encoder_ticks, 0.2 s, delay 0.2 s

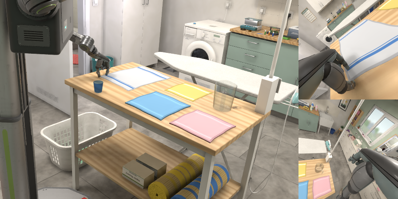R joints 118 4 40 12 -116 29, 707 69 1697, 0 0 -100, 100 0 0, 114, tips 18 -13 147, 25 124 148, 5 125 149, -15 125 145, -33 123 122. L joints -39 54 110 8 -45 73, 251 663 878, 1 1 -100, -73 -69 -1, 26, tips 18 -26 148, 18 -86 149, 8 -52 89, -12 -48 79, -25 -47 71. Torso joints 929. Camera 369 -1371 1618, 9 91 -41, 100 -7 7
3389,2092,2499,2187,729,2381,114,18,-13,147,25,124,148,5,125,149,-15,125,145,-33,123,122,1601,2663,3296,2141,1537,2877,26,18,-26,148,18,-86,149,8,-52,89,-12,-48,79,-25,-47,71,929

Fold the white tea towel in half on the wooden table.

3392,2091,2493,2186,733,2381,114,18,-13,147,25,124,148,5,125,149,-15,125,145,-33,123,122,1606,2652,3287,2140,1540,2867,26,18,-26,148,18,-86,150,7,-52,89,-12,-48,79,-25,-46,71,928
